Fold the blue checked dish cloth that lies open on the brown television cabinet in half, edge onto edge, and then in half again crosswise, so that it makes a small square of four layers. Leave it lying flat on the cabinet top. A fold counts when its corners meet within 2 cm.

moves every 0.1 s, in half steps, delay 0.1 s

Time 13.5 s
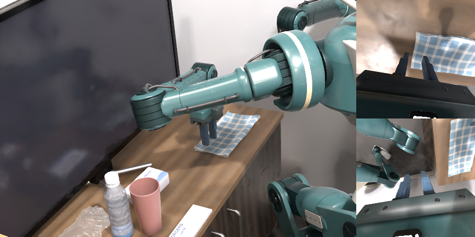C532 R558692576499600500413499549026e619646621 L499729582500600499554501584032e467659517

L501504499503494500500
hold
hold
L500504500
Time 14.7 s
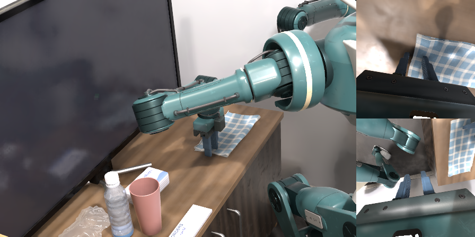C532 R558692576499600500413499549026e619646621 L500739583500600500550500587032e468663518

hold
L499508499
L499506499
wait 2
L500506500499500501468
hold
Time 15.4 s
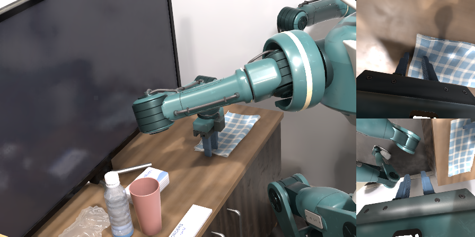C532 R558692576499600500413499549026e619646621 L500739582500600500550500587032e468663518

hold
hold
hold
hold
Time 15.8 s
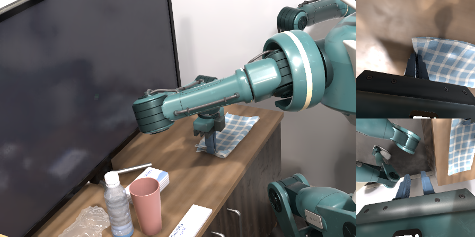C532 R558692576499600500413499549026e619646621 L500739583500600500550500587002e468663518

hold
hold
L499502499497500500500
L501492501494500503500
L508478512488500508500
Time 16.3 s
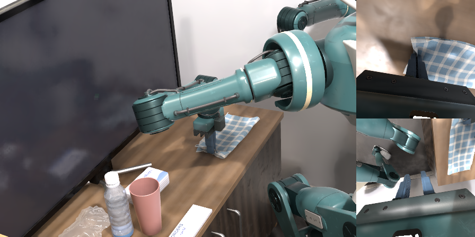C532 R558692576499600500413499549026e619646621 L500739583500600499550501587002e468663518

L514462525483500510500
L520456534477500513500
L525458542472500517500
L530466548471500518500e537524618
